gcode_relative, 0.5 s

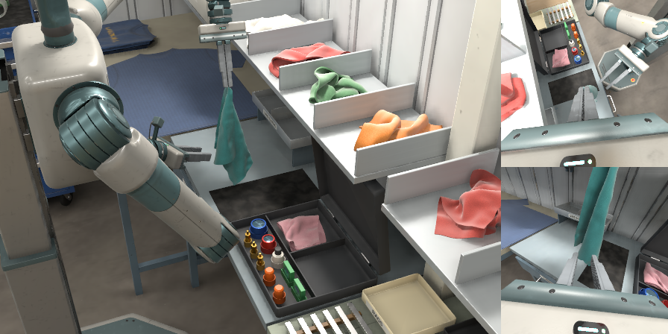R 389 199 158, 81 36 -47, 41 -91 0, 32. L 487 225 359, -8 -43 -90, -98 18 0, 2. Base. Camera 7 -1286 1191, 28 77 -58, 94 -35 -2

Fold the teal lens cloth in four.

T1 G91 G1 X0.3 Y0.6 Z-0.9
T2 G91 G1 X1.3 Y-25.4 Z-0.6 A0.0 B0.0 C0.0 S0.0
